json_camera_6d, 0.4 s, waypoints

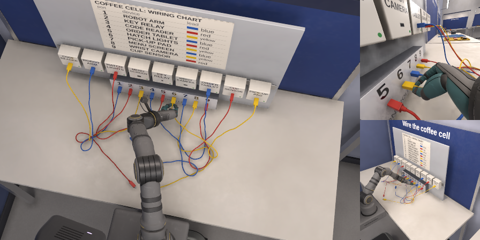R -31 -59 1851, 16 -46 87, 98 20 -8, 0, tips 12 31 103, 14 47 105, 5 36 55. Base. Camera 1755, 0 -37 -93
{"arm": {"position": [-0.031, -0.059, 1.851], "rotation": [0.133, -0.866, -0.481, 0.977, 0.195, -0.081], "gripper": 0.000, "thumb": [0.012, 0.031, 0.103], "index": [0.014, 0.047, 0.105], "middle": [0.005, 0.036, 0.055]}, "base": [0.000, 0.000, 0.000]}

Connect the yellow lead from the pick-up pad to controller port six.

{"arm": {"position": [-0.031, -0.064, 1.854], "rotation": [0.131, -0.866, -0.482, 0.978, 0.192, -0.078], "gripper": 0.000, "thumb": [0.014, 0.040, 0.100], "index": [0.016, 0.035, 0.100], "middle": [0.005, 0.037, 0.053]}, "base": [0.000, 0.000, 0.000]}
